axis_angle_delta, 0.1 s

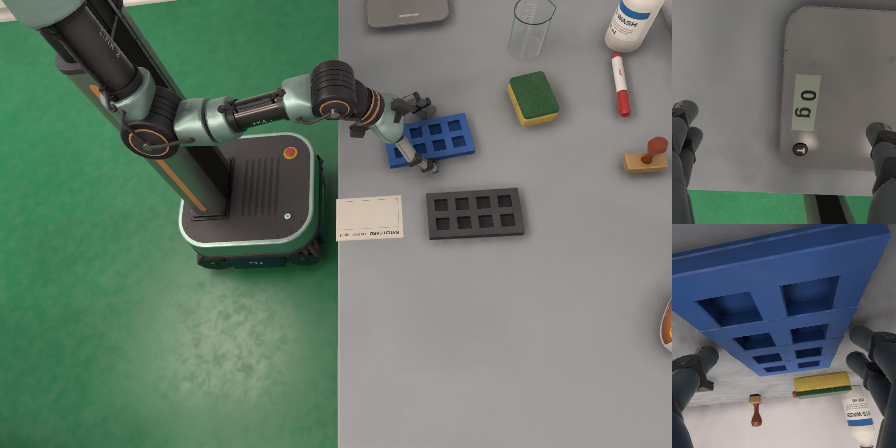R 571 -269 869, 64 7 -76, -3 100 6, 103, tips 0 -61 145, 12 59 147, -12 59 147. L 544 237 916, 0 0 -100, 0 -100 0, 126, tips 0 75 145, 12 -74 147, -12 -74 147. Camera 522 -800 1682, -14 41 -90, 99 0 -15

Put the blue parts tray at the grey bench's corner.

right position: 0.0 0.0 -0.2; rotation: 0.94 0.35 -0.07 0.7; gripper: 8.2; thumb: 0.0 1.1 0.0; index: 0.0 -1.1 0.0; middle: 0.0 -1.1 0.0
left position: 0.0 0.0 0.0
